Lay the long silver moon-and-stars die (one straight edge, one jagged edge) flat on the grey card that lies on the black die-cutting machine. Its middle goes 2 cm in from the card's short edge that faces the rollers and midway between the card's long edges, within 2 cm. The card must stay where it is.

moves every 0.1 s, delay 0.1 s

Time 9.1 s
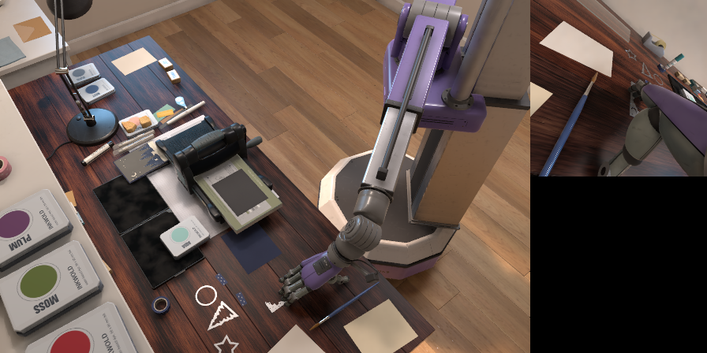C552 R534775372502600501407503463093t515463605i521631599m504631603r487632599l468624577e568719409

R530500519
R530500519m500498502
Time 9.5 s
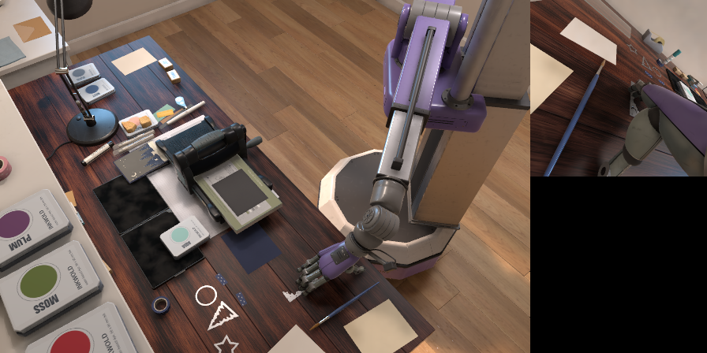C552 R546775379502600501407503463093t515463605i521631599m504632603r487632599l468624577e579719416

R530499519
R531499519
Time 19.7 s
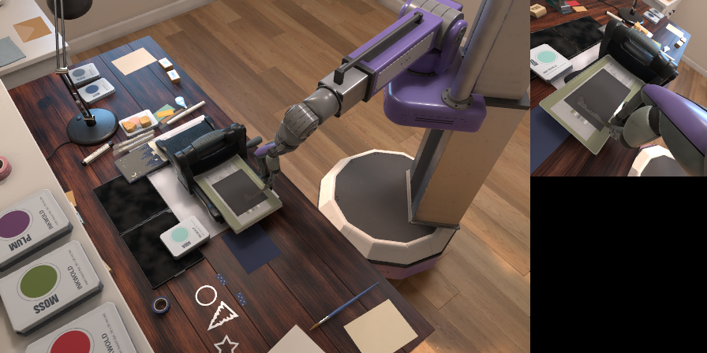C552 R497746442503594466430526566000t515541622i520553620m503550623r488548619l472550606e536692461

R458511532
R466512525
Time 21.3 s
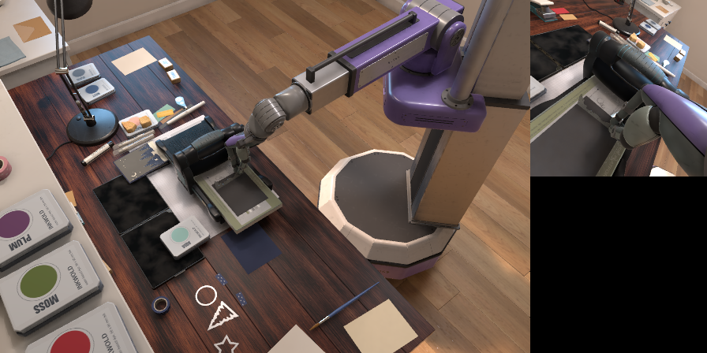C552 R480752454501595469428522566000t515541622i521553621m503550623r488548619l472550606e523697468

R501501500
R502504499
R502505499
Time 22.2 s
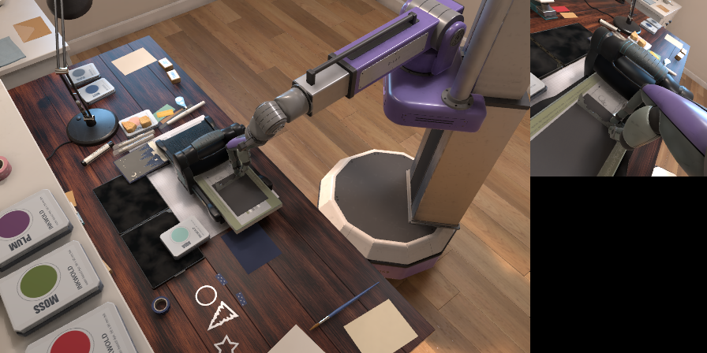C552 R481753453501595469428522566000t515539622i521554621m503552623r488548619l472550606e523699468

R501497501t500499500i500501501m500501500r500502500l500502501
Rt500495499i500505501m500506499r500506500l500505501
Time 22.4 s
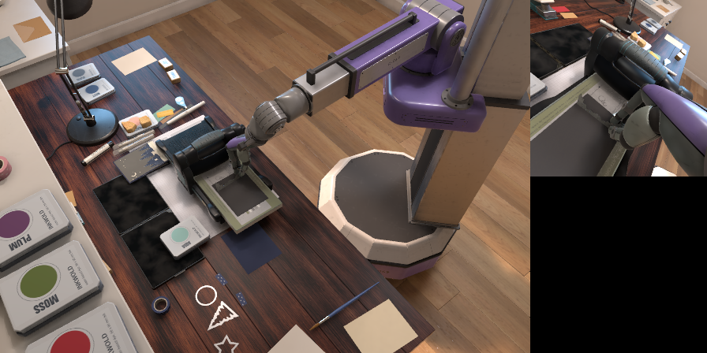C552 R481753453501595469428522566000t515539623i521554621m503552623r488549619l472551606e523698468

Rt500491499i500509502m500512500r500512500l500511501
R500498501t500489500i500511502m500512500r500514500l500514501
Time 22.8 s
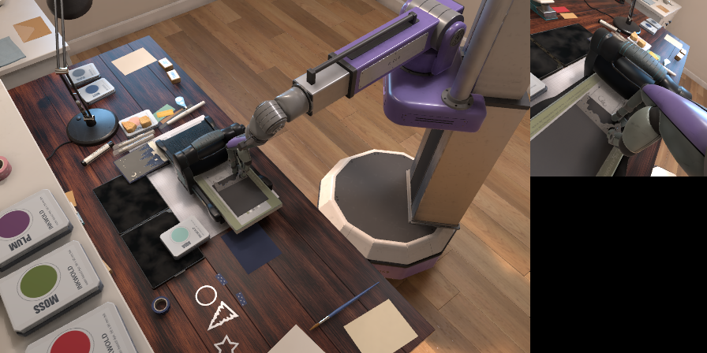C552 R481753453501595469428522566022t515528622i521566623m503565623r487564620l472565608e523698468

Rt500496500m501506500r500508500l501507500
Rl501504500
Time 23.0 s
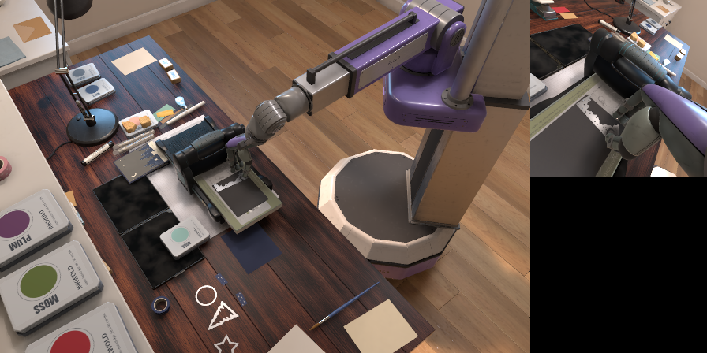C552 R481752453501595469428522566031t515524622i521570623m504570623r487569620l472571608e523698468

Rm500501500
hold
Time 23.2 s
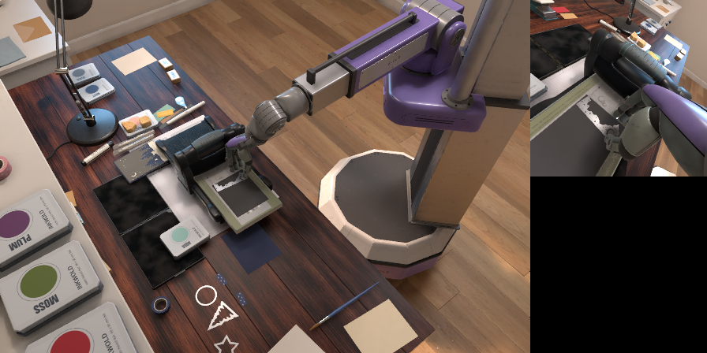C552 R481752453501595469428522566032t515524622i521571623m504571623r487571620l473573608e523698468

R501495500t500497500i500503500m500503500r500503500l500503500
R502488499t500494500i500506500m500506500r500506500l500506499
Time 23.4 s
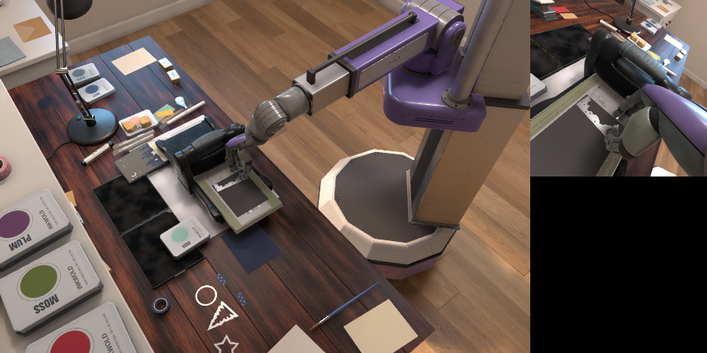C552 R481752453501595469428522566033t515524622i521572623m504571623r487572620l473574608e523698468

R505477497t500491500i500509500m500509500r500509500l500509499
R508466495t500489500i500510500m500511500r500511500l500509498
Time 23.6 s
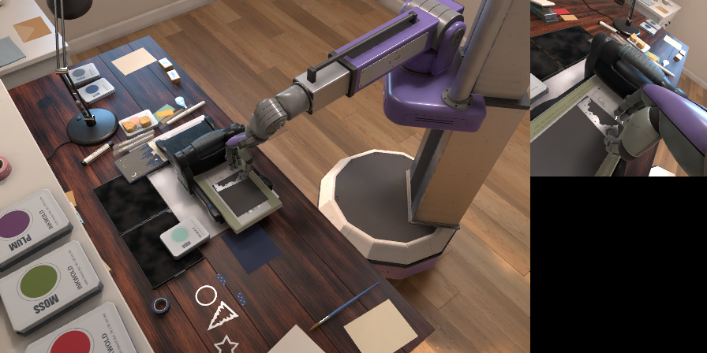C552 R482748452501595469429522566042t515519622i521577623m504576623r487577620l473578607e524694467

R514458491t500488500i500511500m500511500r500511500l500509498
R520452488t500489500i500510500m500510500r500510500l500509497
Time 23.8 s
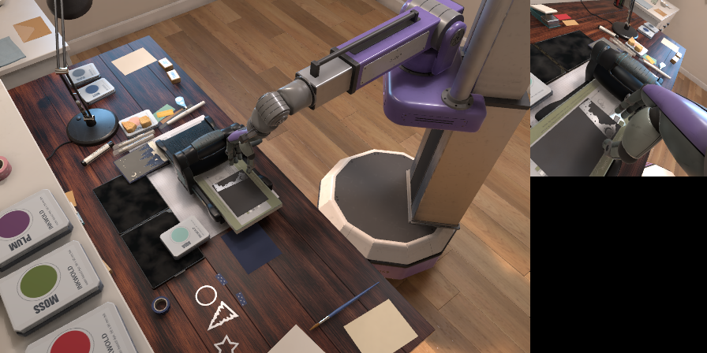C552 R484741451501595469429522566056t515512622i521583623m504583623r487584620l473584606e526688466

R523453487
R522461488500500500500
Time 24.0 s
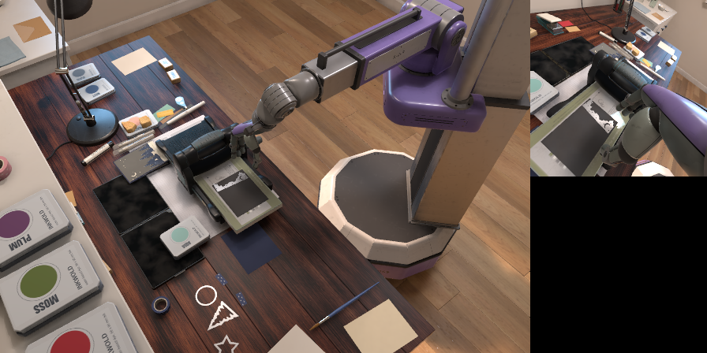C552 R488731448501595469429522566068t515506622i521589623m504589623r487589620l473589604e530680464

R516474491
R508487496
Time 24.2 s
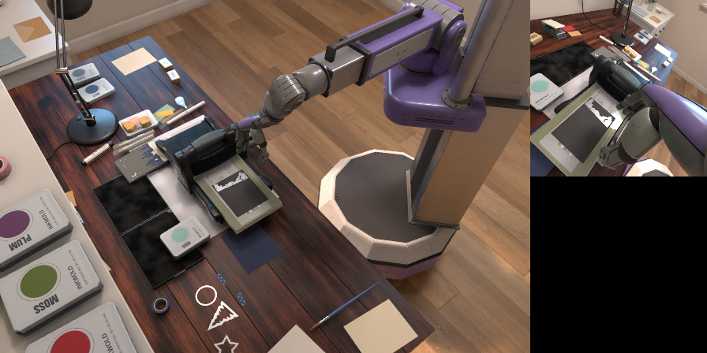C552 R492725446500595469429522566069t515505622i521590623m504590623r487590620l473590604e533676462

hold
hold
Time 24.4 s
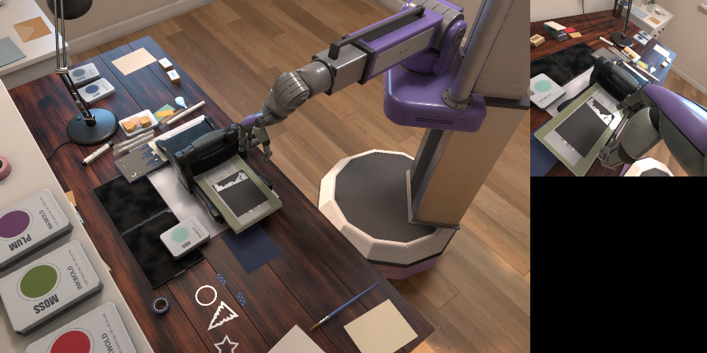C552 R492725446501595469429522566069t515505622i521590623m504590623r487590620l473590604e533675462

hold
hold
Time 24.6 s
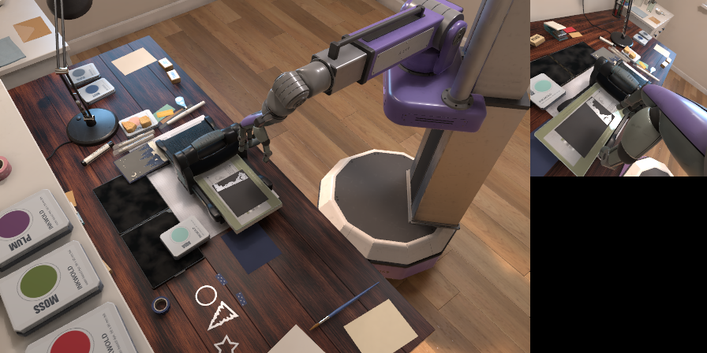C552 R492725446501595469429522566069t515505622i521590623m504590623r487590620l473590604e533675462

hold
hold
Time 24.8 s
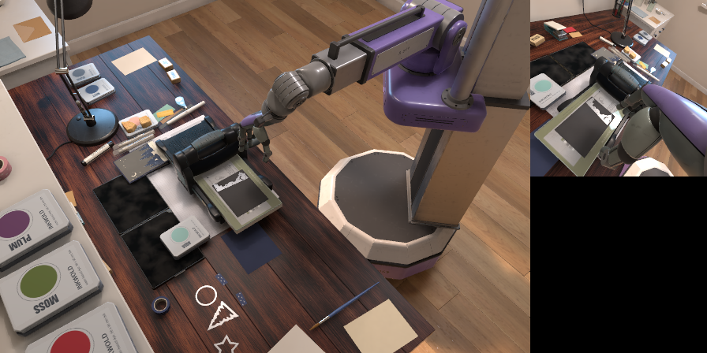C552 R492725446501595469429522566069t515505622i521590623m504590623r487590620l473590604e533675462

hold
hold
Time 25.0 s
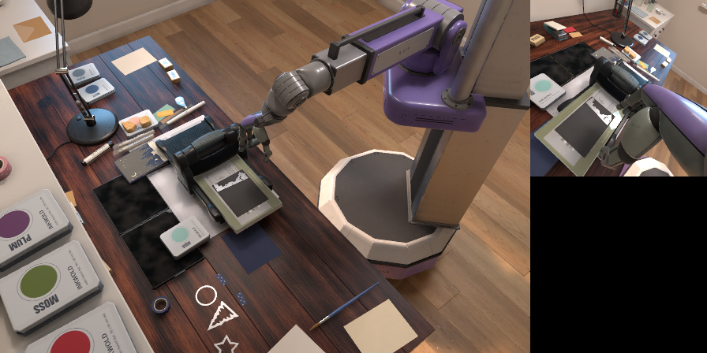C552 R492725446501595469429522566069t515505622i521590623m504590623r487590620l473590604e533675462

hold
hold
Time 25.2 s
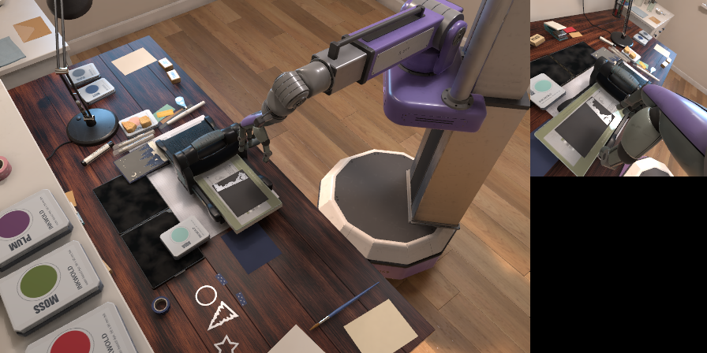C552 R492725446501595469429522566069t515505622i521590623m504590623r487590620l473590604e533675462

done
